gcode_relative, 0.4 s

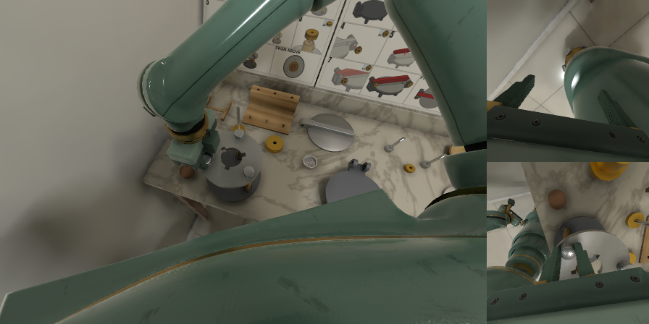R 341 21 962, 1 -2 -100, 85 -52 2, 25. L 118 235 468, 0 0 -100, 0 -100 0, 110. Base. Head -15 64. Camera 126 -15 1351, 42 -11 -90, -26 -97 0

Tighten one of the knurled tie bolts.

T1 G91 G1 X0.0 Y0.0 Z0.0 A0.1 B0.1 C-0.2 S20.0
